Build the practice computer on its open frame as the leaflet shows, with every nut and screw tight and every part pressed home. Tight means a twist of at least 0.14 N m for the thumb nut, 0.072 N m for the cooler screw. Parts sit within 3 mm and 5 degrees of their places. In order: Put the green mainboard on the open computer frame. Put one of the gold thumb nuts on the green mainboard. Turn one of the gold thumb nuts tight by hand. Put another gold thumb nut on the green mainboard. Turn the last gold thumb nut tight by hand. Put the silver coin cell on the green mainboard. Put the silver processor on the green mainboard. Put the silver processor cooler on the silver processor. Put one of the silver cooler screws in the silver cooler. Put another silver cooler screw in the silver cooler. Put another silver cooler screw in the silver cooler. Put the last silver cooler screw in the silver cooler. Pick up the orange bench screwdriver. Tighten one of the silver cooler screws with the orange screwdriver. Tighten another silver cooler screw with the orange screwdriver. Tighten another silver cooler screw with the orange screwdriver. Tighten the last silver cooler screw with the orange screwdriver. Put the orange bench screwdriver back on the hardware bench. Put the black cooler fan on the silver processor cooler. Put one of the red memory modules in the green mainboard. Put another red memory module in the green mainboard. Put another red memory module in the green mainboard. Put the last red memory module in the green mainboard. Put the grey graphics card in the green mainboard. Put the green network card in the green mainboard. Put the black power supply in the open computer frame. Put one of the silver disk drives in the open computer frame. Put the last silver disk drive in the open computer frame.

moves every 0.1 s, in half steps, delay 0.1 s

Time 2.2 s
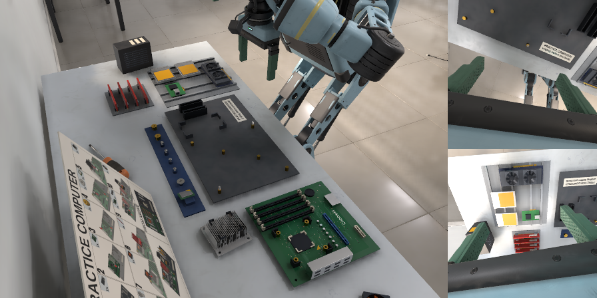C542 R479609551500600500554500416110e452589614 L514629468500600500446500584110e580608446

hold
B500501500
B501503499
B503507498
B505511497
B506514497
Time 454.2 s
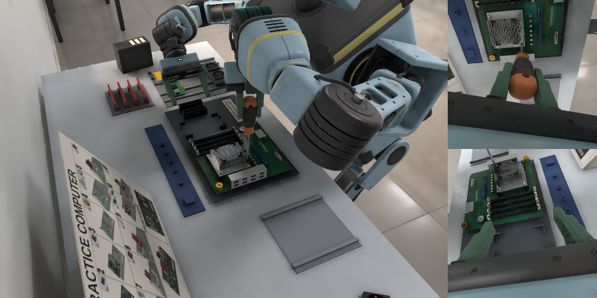C542 R469655472533557425408500460090e472637586 L507635426500600500600500510032e533587353

L500496500
L500494500
hold
L497498502499500498500
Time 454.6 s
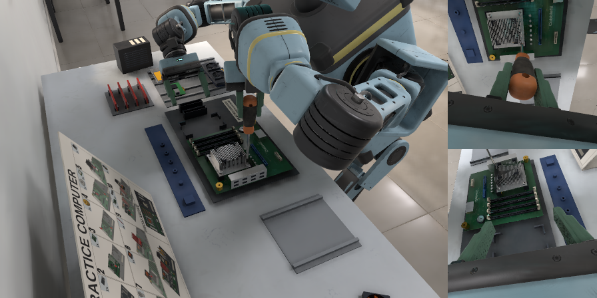C542 R469655472533557425408500460090e472637586 L507634426500600500600500510032e533587354

hold
hold
hold
hold
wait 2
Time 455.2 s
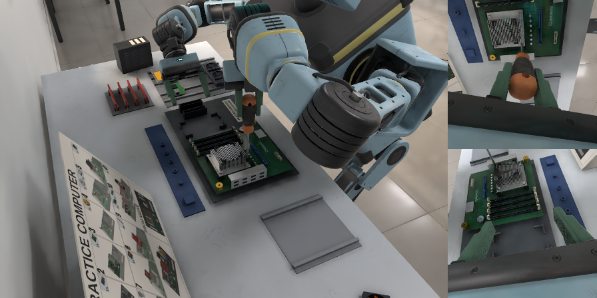C542 R469655472533557425408500460090e472637586 L507634426501600499600499510032e532587354

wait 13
L500502500
L499504498
L499504498
L500504500
L501504502
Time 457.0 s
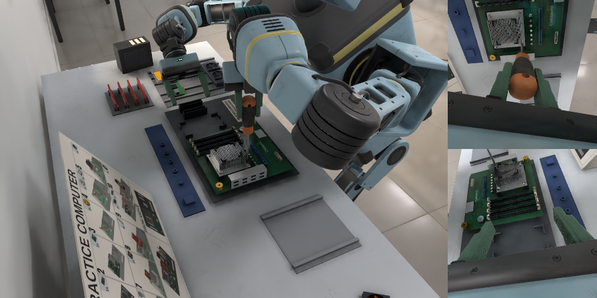C542 R469655472533557425408500460090e472637586 L507635426501600499600499510032e532587354

L498504501
L498506501
L500504500501500502500
hold
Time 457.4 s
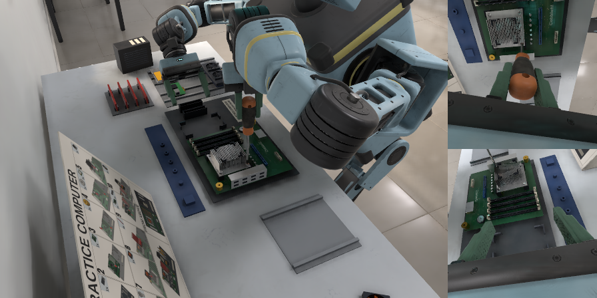C542 R469655472533557425408500460090e472637586 L507635426501600499600499510032e532587354

hold
hold
L500500500500500500500
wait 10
L500502500
hold
hold
L500504500500504500500
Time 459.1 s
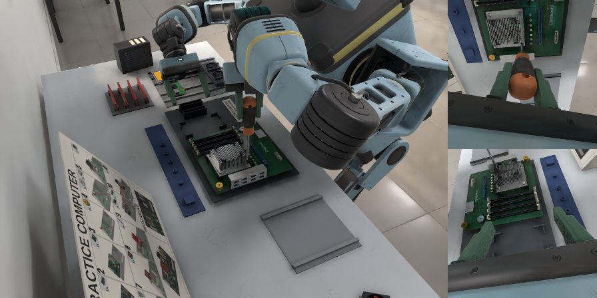C542 R469655472533557425408500460090e472637586 L507635426501600499600499510032e532587354

L500504500500510500500
L500504500500514500500
L500502500500516500500
L500502500500516500500
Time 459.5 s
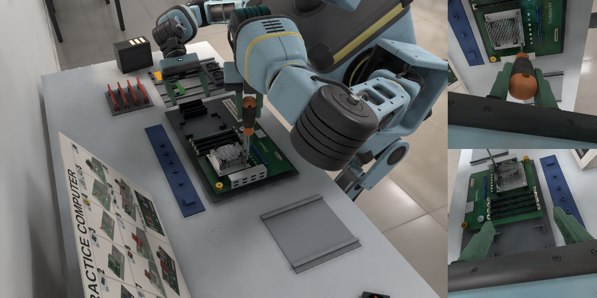C542 R469655472533557425408500460090e472637586 L507635426501600499600499500032e532588354

L500504500500516500500
L500504500500516500500
L500502500500516500500
L500502500500518500500
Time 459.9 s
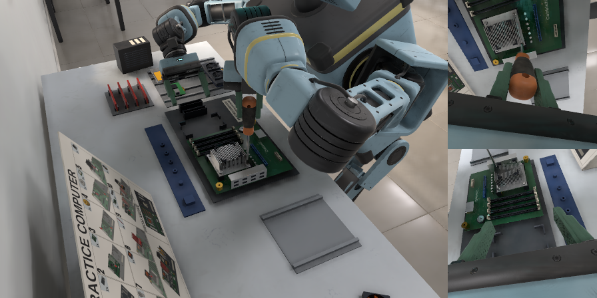C542 R469655472533557425408500460090e472637586 L507635426501600498599499488032e531589354

L500504500500518500500
L500504500500516500500
L500502500500516500500
L500502500500516500500
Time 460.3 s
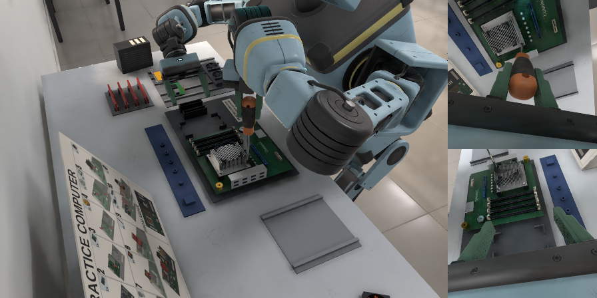C542 R469655472533557425408500460090e472637586 L507635426501600498597499476032e531590354

L500502500500516500500
L500504500500516500500
L500504500500516500500
L499502498502516499500
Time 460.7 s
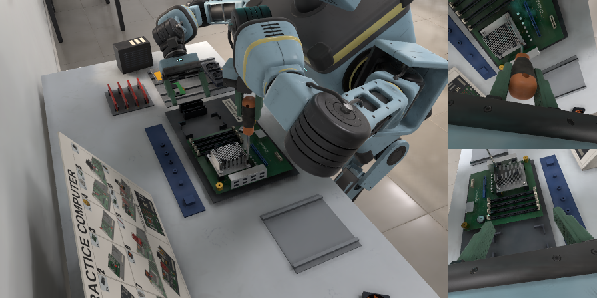C542 R469655472533557425408500460090e472637586 L507635426500600498593499463032e530591354

L499502498502516499500
L500504500500516500500
L500504500500516500500
L500502500500516500500
